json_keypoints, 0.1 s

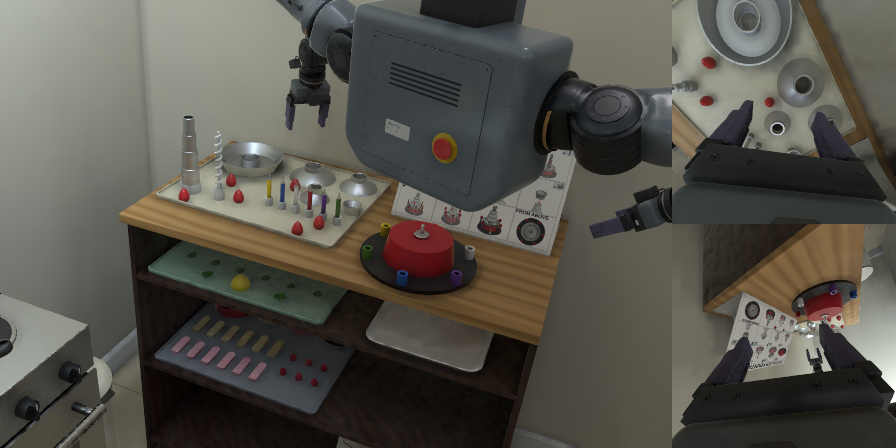R 376 -182 220, 7 76 -64, -100 9 0, 94. L 303 644 195, 8 18 -98, 92 -39 0, 83. Base. Camera -930 -592 861, 65 58 -49, 69 -72 7
{"right": {"points": [368.0, -273.6, 296.7, 433.2, -187.0, 219.9, 319.7, -177.0, 219.4]}, "left": {"points": [293.3, 622.7, 312.4, 350.0, 624.1, 194.8, 255.2, 664.3, 194.7]}, "base": [0.0, 0.0, 0.000]}

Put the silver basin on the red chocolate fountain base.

{"right": {"points": [368.0, -273.5, 296.6, 433.2, -186.9, 219.7, 319.6, -176.9, 219.2]}, "left": {"points": [283.9, 665.7, 300.6, 340.0, 665.8, 182.7, 245.6, 706.8, 182.8]}, "base": [-0.1, -0.1, 0.000]}
